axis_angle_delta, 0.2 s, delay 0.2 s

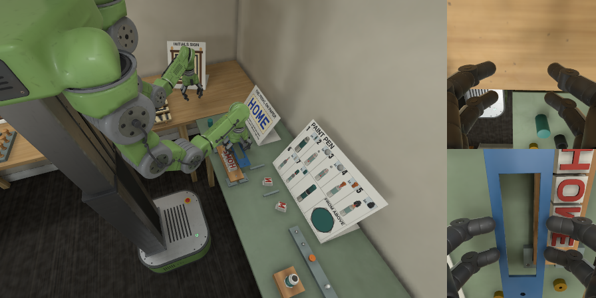R 463 28 64, 1 0 -100, -100 1 -1, 48, tips 18 -32 133, 18 31 132, -18 31 132, -18 -32 132. L 349 467 116, 0 0 -100, 100 -1 0, 54, tips 18 35 147, 18 -35 147, -18 -35 146, -18 36 147. Base. Camera 177 -598 920, 20 59 -78, 94 -34 -1

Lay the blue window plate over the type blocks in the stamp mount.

right position: -4.9 -2.4 -0.5; rotation: -0.46 0.87 0.15 0.5; gripper: 3.3; thumb: 0.0 1.0 -0.4; index: 0.0 -1.4 -0.5; middle: 0.0 -1.4 -0.5; ring: 0.0 1.5 -0.6
left rotation: 0.99 -0.11 -0.10 0.1; gripper: 5.4; thumb: 0.0 -0.1 0.0; index: 0.0 0.0 0.0; middle: 0.0 0.0 0.0; ring: 0.0 0.0 0.0
base: 0.0 0.0 0.0
